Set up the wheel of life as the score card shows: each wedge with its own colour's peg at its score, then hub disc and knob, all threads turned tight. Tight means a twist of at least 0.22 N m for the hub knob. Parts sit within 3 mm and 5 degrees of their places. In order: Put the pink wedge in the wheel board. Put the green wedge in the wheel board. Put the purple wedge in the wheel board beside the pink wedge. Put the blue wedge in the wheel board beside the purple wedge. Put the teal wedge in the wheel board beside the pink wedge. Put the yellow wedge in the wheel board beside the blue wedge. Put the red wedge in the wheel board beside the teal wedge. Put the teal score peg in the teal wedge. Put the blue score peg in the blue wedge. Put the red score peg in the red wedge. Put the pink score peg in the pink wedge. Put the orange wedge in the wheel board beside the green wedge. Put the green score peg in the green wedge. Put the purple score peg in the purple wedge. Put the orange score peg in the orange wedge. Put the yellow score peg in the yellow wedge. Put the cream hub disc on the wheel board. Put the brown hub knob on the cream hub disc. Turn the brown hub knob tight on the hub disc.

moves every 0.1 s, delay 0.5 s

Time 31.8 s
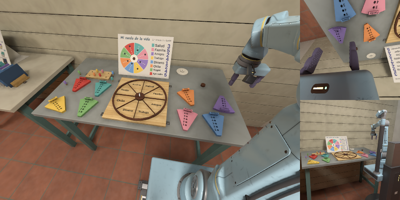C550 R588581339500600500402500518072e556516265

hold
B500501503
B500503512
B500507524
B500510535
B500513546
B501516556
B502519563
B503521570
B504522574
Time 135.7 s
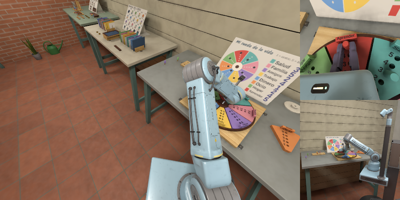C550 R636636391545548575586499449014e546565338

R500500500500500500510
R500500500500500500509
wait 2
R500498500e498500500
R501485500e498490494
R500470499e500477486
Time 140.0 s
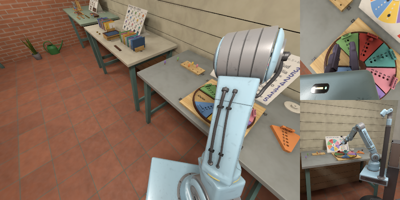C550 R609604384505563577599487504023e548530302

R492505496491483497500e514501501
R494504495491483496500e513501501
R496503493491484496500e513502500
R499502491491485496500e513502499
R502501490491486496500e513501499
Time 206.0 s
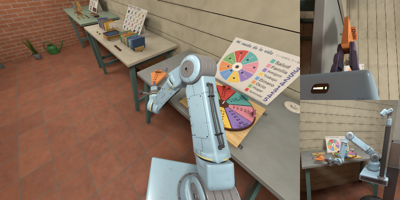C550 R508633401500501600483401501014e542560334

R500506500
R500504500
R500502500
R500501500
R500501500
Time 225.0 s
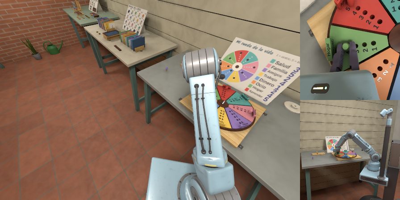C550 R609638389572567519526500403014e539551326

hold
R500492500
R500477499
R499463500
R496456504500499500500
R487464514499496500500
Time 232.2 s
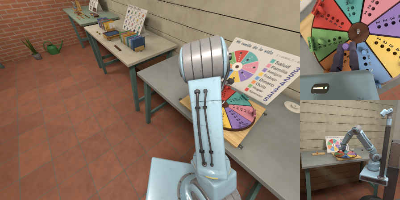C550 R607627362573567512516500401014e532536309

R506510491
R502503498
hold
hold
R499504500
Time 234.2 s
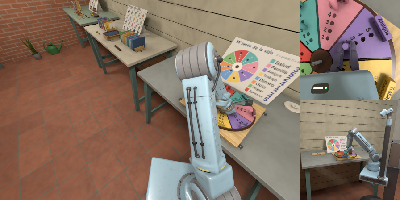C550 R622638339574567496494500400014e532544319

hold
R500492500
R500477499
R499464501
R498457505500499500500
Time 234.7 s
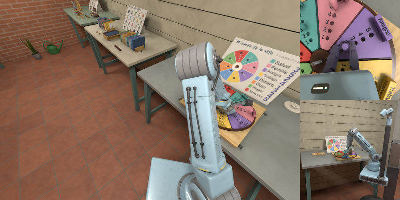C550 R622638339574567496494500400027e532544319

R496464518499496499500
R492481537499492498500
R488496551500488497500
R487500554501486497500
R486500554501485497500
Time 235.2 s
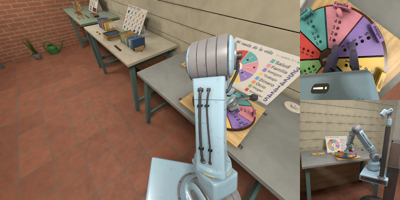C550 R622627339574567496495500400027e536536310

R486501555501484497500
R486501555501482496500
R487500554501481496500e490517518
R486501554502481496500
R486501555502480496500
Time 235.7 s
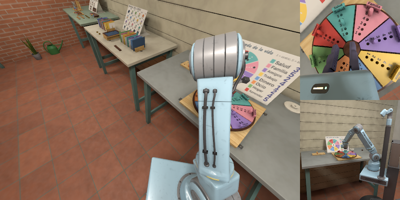C550 R617619362576564511514500401027e537534307

R487500555502480497500
R487500555503479497500
R487500555503479497500
R485500555503479497500
R487500555504480498500
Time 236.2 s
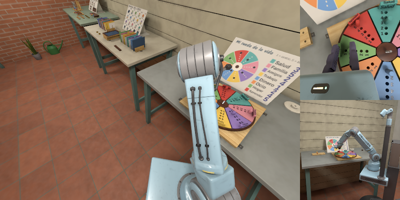C550 R610620391572558537546500411027e533543317

R485500556503480498500
R486500555503481498500
R487500554504482498500
R486502555504482498500
R487505554503483499500
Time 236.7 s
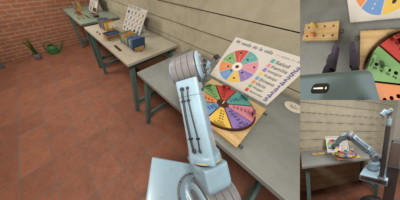C550 R603620421556552564575500434027e530555328

R488509551503485499500
R489515545503487499500
R492521535502489500500
R496524522502492500500
R498521511502495500500
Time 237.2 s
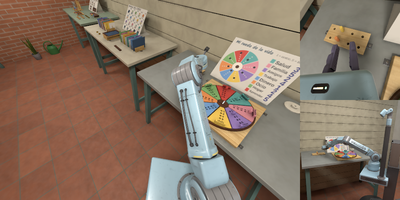C550 R596620450533546582593500463027e537571340

R499511504
R500502501500499500500
hold
hold
R499502502496499498500
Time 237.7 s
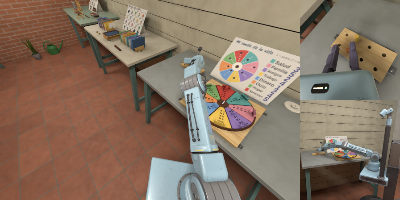C550 R591630469517543589598500481027e551592348

R498503503492499495500
R498504503491500494500
R498504502492500494500
R499508501495500496500
R501511499498500499500
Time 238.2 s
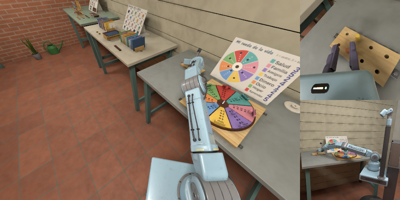C550 R591631469516543589598499483027e553594349

R501514497
R502514497
R500513499
R498510499
R498505500
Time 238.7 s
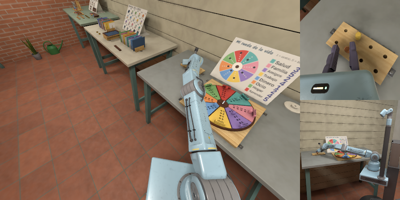C550 R590635470520553583598488484027e555602350

hold
hold
hold
R500500499500500500473
hold
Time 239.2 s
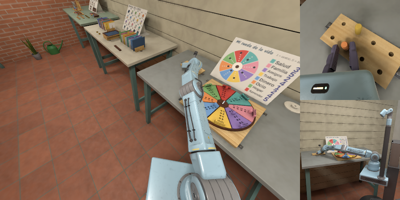C550 R590641469519553583598489484027e553604351

hold
hold
hold
hold
R502497500
R503483499
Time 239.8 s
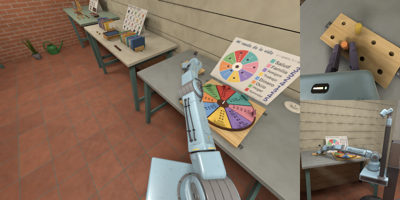C550 R591641469519553583598489484017e553603351

R503469496
R505469487501501500500
R502480479
R502485474501501501500
R502489472e483461486
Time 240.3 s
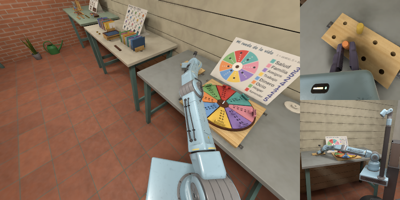C550 R590641469519553583598489485015e553603351

R503493468e483465486
R503496465501500500500e485467484
R504498462502501501500e487469483
R505500457e485471483
R506499451502500501500
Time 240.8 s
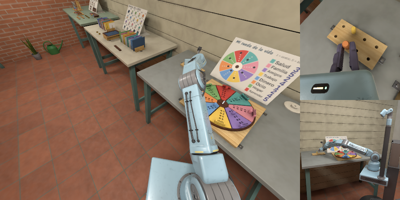C550 R591628460519552583598490483014e547585346

R506499447503500502500
R506500446503501502500
R507500445502501501500
R507500446502501501500
R507500445502501502500
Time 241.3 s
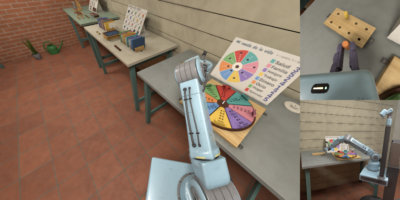C550 R593626439519550585598492482014e539567338

R506500445503501502500
R506500445
R506501446502500501500
R506502449502500501500
R506504453502500501500
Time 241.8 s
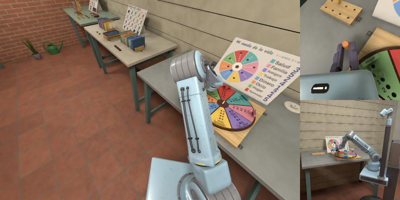C550 R596626409519546587598496481014e532555328

R504510466
R504514480501500501500
R502510491
hold
R500500500
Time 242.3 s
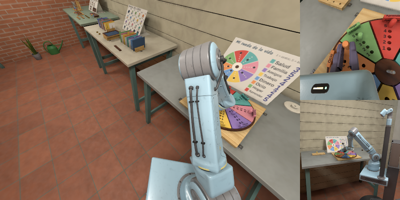C550 R599626379519542588598498479014e535544320

hold
hold
R500500500499501500500
R501502500497506501500
R500503499495511501500
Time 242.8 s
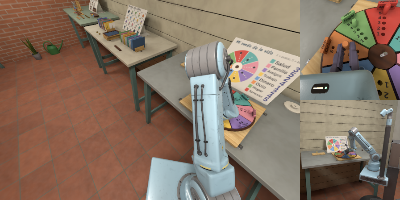C550 R600630371519541589598499479014e540545321

R499503499493514501500
R500502498493514501500
R500503499496508501500
R500504500
R501504500
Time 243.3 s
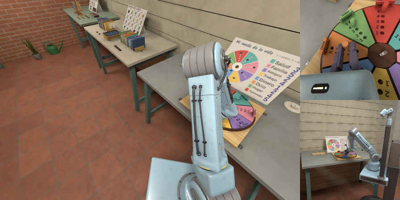C550 R600631371524544586596500474014e538545320

R500504500
R500504500
R500503500
R500504500
R500506500
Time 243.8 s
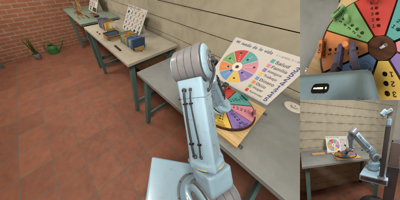C550 R600633371535551578591499460014e529545319

R500507500
R500506500
R500505500
R500504500
hold
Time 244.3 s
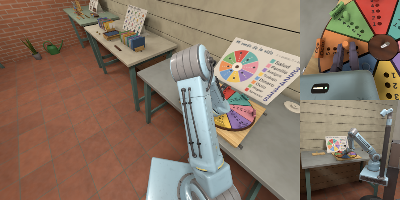C550 R600635371535551578592499460014e529546320

hold
hold
R500500500500501500513
hold
R500500500500500500500
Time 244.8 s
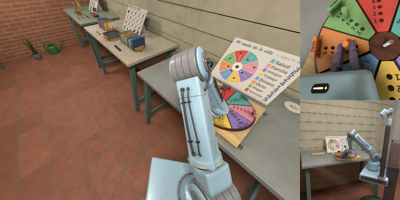C550 R600638371535551579592499460014e529549323

hold
hold
hold
R500492500
R500478500
R500464501
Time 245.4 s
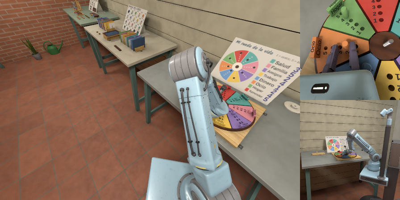C550 R600638371536551578591499459027e529549323

R501456504
R501463517501499500500
R500481536502499499500
R500495551503499498500
R500500554504499498500
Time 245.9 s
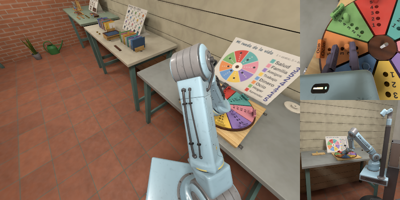C550 R600631371536551578591499459027e529546319

R500500553505498499500
R500501554505498498500
R500501554505498498500
R499501553505498498500
R500500553506498498500
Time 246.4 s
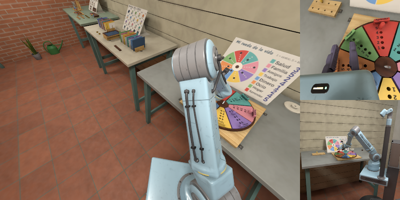C550 R600619387535548581592498461027e529540313

R500501553506497498500
R500501553506497498500
R500501553506498498500
R500501553506498499500
R501501553506498499500
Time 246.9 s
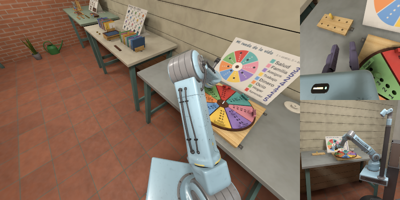C550 R601619417534539585593499464027e529554327

R501501551505498498500
R499503547504498498500
R500505542504498499500
R501507533503498500500
R500509527503498499500
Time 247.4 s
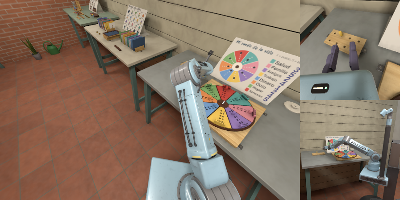C550 R601619446532529590594499467027e535571340

R500510524
R500514522502499500500
R501519517502499500500
R501518510
R502509505
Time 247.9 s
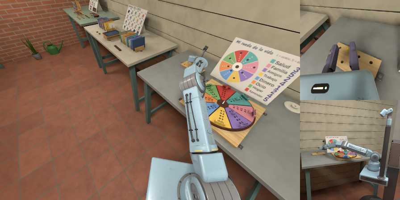C550 R601621468530522593595499470027e550590348

R502501501501500500500
hold
R499501500
hold
hold
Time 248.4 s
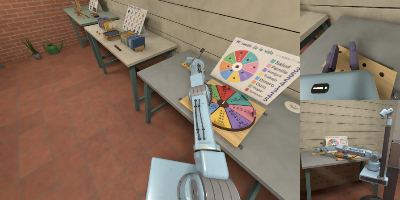C550 R601628477529520594596499471027e565609350

hold
R500508500500499500500
R500516499
R499519500
R498515500
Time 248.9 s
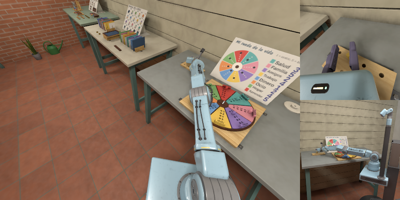C550 R601628477529519594596500471027e566611350

R499513500
R498510500
hold
hold
R500500500
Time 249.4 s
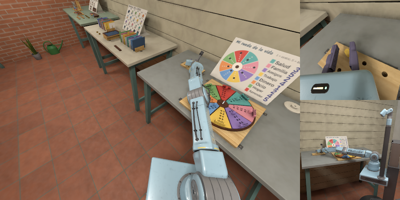C550 R601635477528519594596500472027e565614350

hold
R500500500500500501473
hold
R500500500500500500500
hold
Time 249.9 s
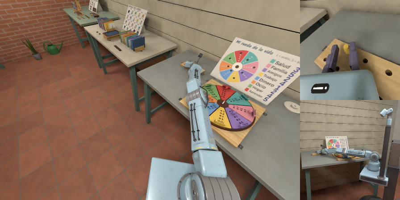C550 R600638477528519594596500472027e565618351

R500498500
R500485499
R499474498
R496481494499501500500
R498492489499502500500
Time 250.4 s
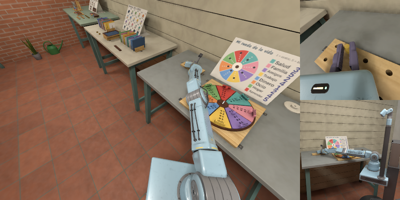C550 R600638477528519594596500472015e565618351

R499493487500503500500
R500492486501503500500
R498496487500503500500
R497497487
R498496486500502500500
